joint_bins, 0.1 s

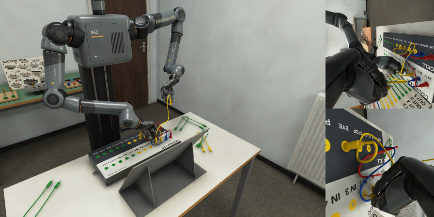R joints 9 21 -62 95 42 -33 -85, 381 102 91, 54 29 -79, -49 87 -1, 4, tips 17 32 124, 24 51 124, 6 55 125, -13 41 59. L joints 60 108 -135 131 29 31 -60, 306 274 254, 70 -26 -67, 35 94 1, 1, tips 17 -36 123, 24 -50 123, 6 -57 125, -14 -42 57. Torso joints 898. Base. Camera 1104 -448 763, -68 57 -46, 63 77 2

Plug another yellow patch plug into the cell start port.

128 128 128 127 128 129 128 0 128 128 128 128 128 128 128 128 128 128 128 128 128 128 128 128 128 128 128 0 128 128 128 128 128 128 128 128 128 128 128 128 128 128 128 128
